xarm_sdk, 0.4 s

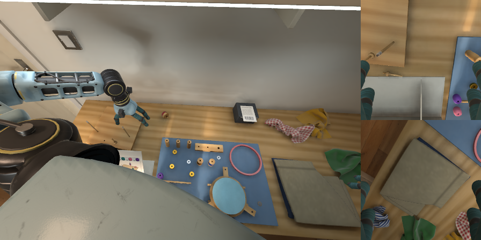R 378 -440 323, 0 0 -100, 50 87 0, 112, tips 19 -66 131, 19 66 131, -19 66 131, -19 -66 131. L 304 387 221, 0 0 -100, 42 -91 0, 112, tips 19 66 131, 19 -66 131, -19 -66 131, -19 66 131. Base. Head 29 57. Camera 113 33 748, 47 26 -84, 48 -88 0
right.set_servo_cartesian([377.5, -439.6, 322.7, 179.7, 0.1, 150.2])
right.set_gripper_position(850)
right.move_thumb(18.6, -65.9, 131.1)
right.move_index(18.6, 65.7, 131.2)
right.move_middle(-18.6, 65.7, 131.2)
right.move_ring(-18.6, -65.7, 131.2)
left.set_servo_cartesian([303.9, 386.6, 221.0, -179.8, 0.1, 25.0])
left.set_gripper_position(850)
left.move_thumb(18.6, 66.2, 131.0)
left.move_index(18.6, -66.0, 130.9)
left.move_middle(-18.6, -66.1, 131.3)
left.move_ring(-18.6, 66.0, 131.1)
base.move(0.0, 0.0, 0.0)
head.move(28.6, 57.3)

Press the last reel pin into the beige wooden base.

right.set_servo_cartesian([377.8, -439.5, 322.6, 179.7, 0.1, 150.2])
left.set_servo_cartesian([302.3, 385.4, 219.3, -179.8, 0.2, 22.9])
left.set_gripper_position(849)
left.move_thumb(18.6, 63.1, 131.2)
left.move_index(18.6, -63.6, 131.1)
left.move_middle(-18.6, -63.7, 131.5)
left.move_ring(-18.6, 63.6, 131.3)
base.move(-0.1, 0.0, 0.0)
head.move(28.6, 57.2)
